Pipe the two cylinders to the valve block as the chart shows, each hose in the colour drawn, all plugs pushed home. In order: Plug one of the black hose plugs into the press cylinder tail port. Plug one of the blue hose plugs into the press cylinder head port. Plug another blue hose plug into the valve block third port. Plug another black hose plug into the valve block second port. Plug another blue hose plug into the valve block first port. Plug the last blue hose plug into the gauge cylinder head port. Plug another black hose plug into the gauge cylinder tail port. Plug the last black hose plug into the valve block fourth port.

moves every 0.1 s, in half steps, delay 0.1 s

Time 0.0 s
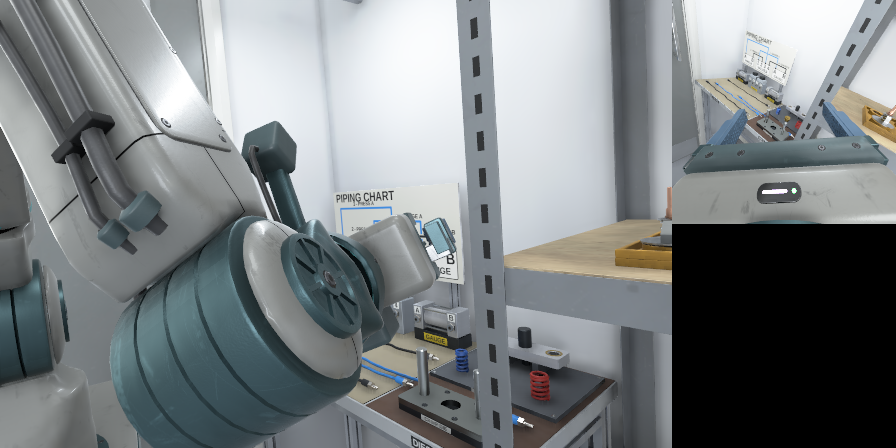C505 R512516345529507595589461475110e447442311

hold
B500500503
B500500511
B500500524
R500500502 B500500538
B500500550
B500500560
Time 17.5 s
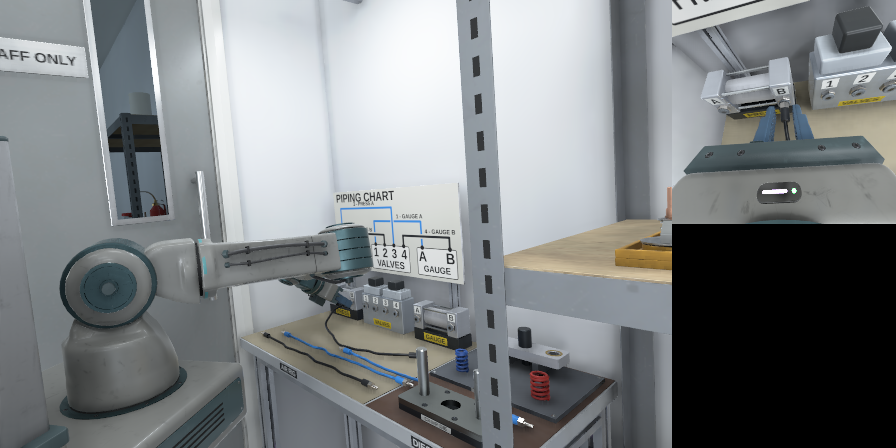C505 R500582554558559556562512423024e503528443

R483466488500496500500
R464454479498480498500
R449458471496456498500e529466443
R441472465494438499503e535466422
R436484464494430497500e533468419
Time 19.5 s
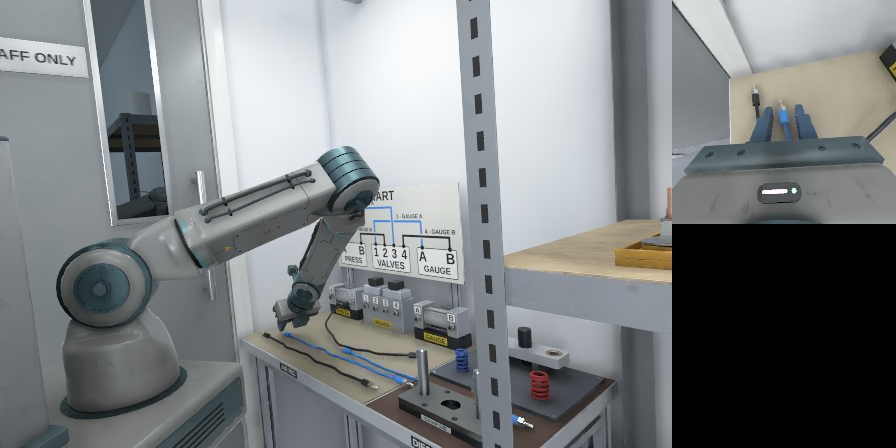C505 R458589531461564567586499551031e505496428

R491524511
R491526511498502502500
R496516504
R500508500
R500506500
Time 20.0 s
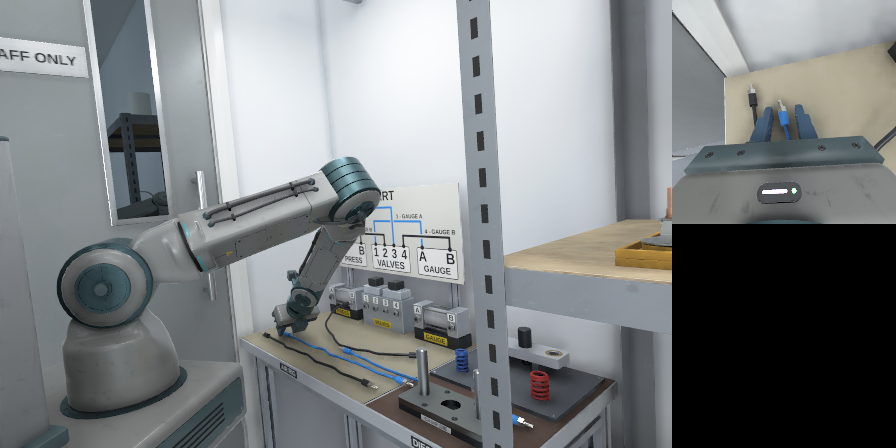C505 R456593533462564566587500550031e506501430

R500506500
R500508500
hold
R500506500500500500493
hold
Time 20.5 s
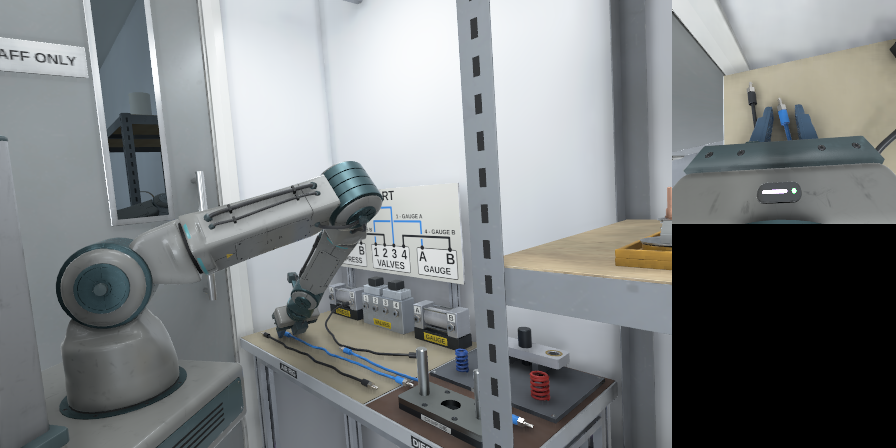C505 R456594533462564567587500550031e507503430

hold
hold
R500506500498502498476
hold
hold
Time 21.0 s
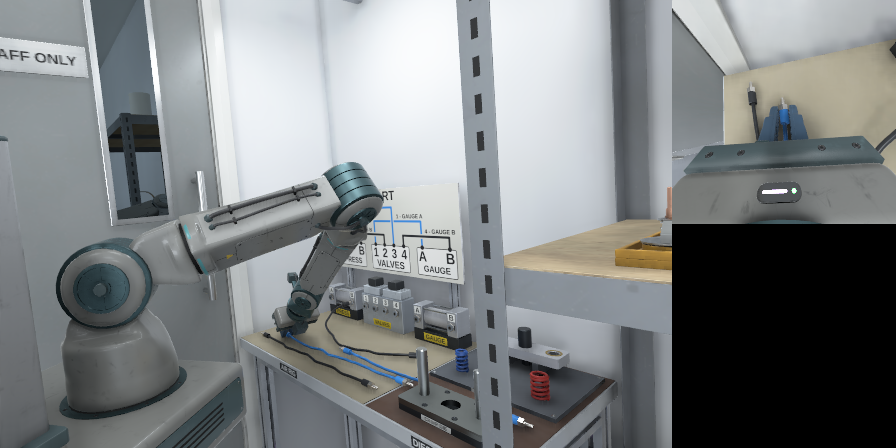C505 R456594533462564567587500550013e507503429

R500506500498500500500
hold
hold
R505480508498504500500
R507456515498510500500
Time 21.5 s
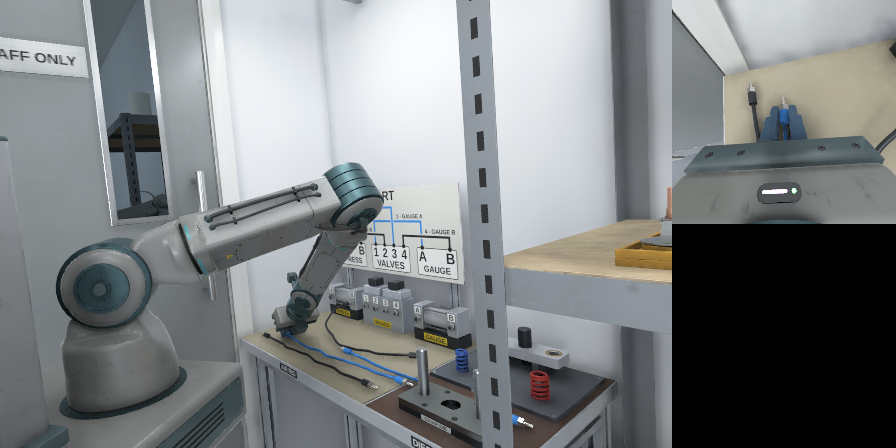C505 R457594533462564567587500549013e506502429

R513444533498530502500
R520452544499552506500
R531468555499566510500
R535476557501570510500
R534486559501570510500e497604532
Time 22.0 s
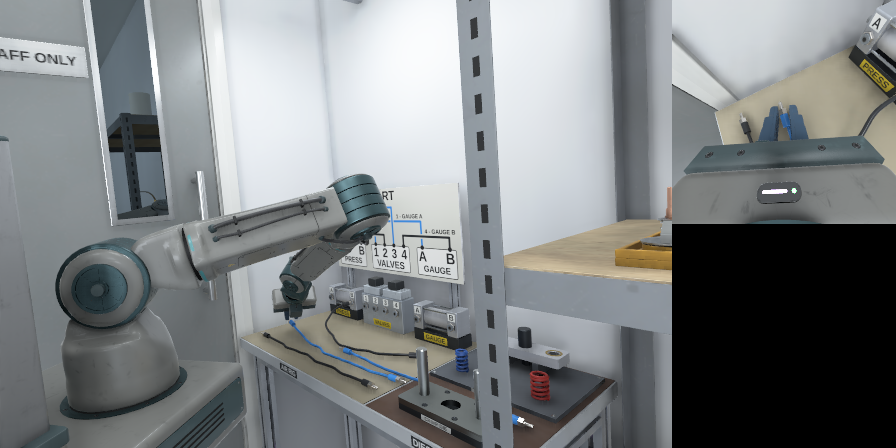C505 R463583544489564576599506509000e510516427

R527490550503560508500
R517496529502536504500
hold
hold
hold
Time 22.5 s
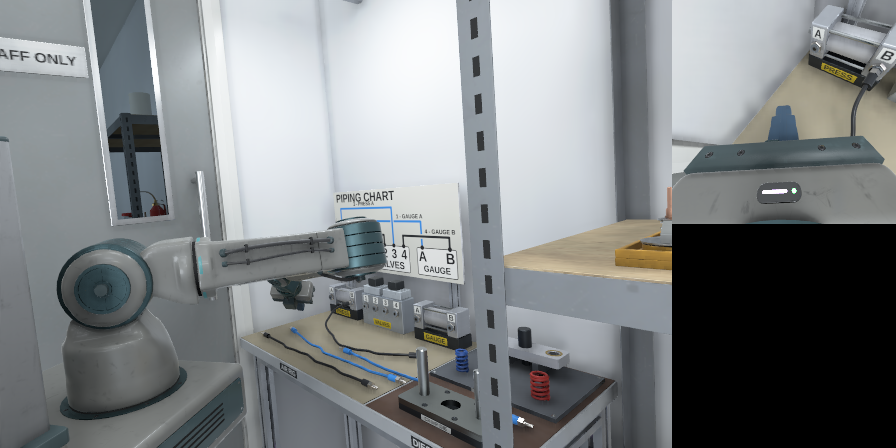C505 R466582550508564577598510482000e508525433

R500500500500500500524
hold
hold
hold
hold
R497502490500492498500
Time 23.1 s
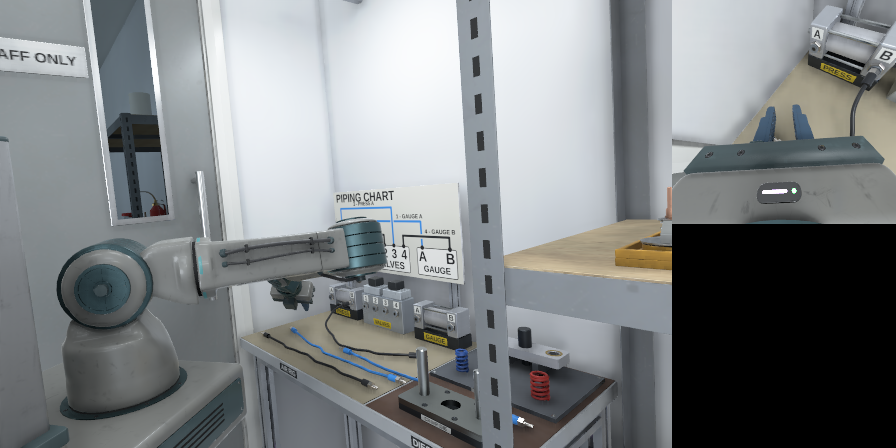C505 R466582550508564577598510482024e508525432

R492504475500480496505
R488508459499464494500
R485512449501448492500
R485516445501442490500e510434455
R485516445501444490500
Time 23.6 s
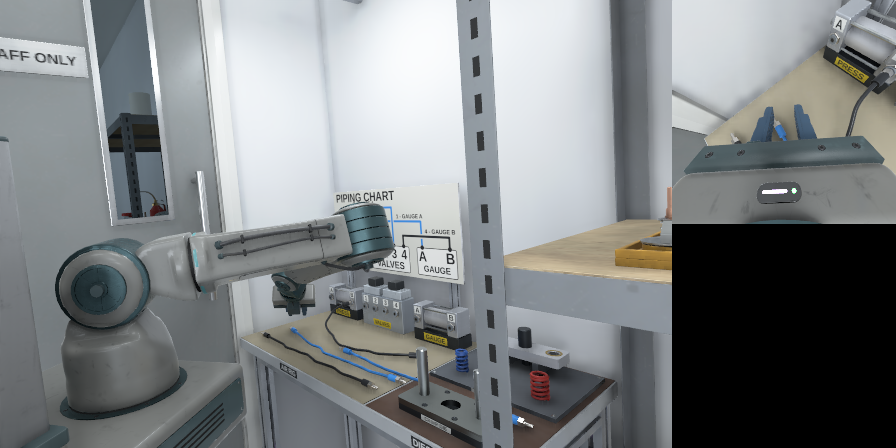C505 R463584540487563576599504514029e511516423

R485516451501458494500
R488516457502474496500
R493512469500486498500
R497506486
hold
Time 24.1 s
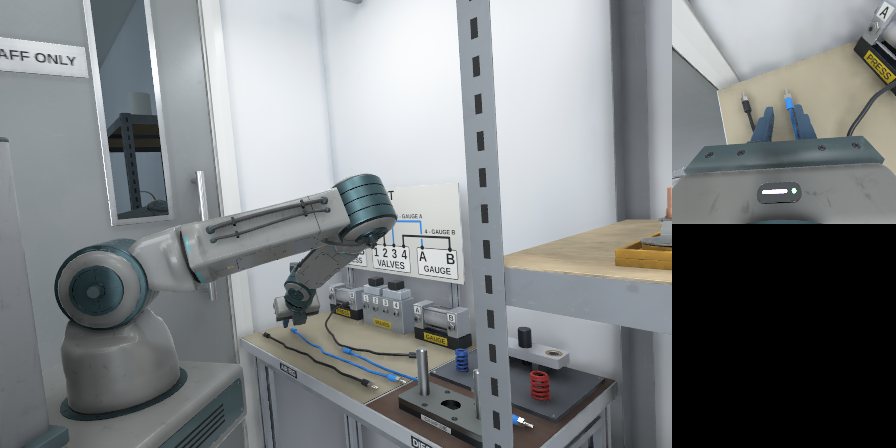C505 R461587531473563572594499535029e511507420

hold
hold
R498506524500504500500
R496514547500508500500
R495524551500508502500
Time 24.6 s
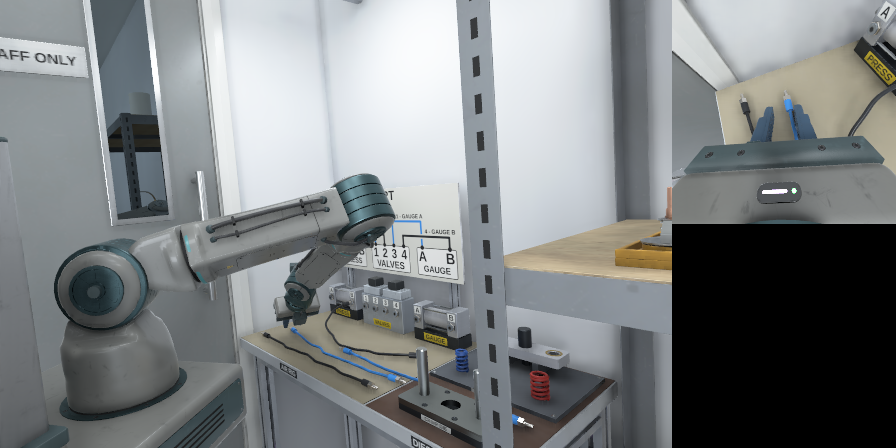C505 R460589538475564573595500532029e510510423

R497528534502508500500
R499522516
R499514506
R500508500500500500500
R500508498
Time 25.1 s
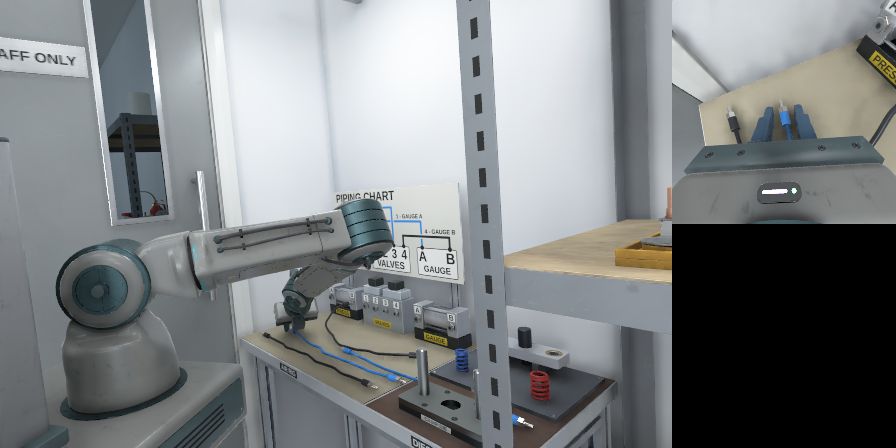C505 R460593541477563574595500530029e510518427

R502508500
R502508500
R500506500
hold
R500506500500500500503
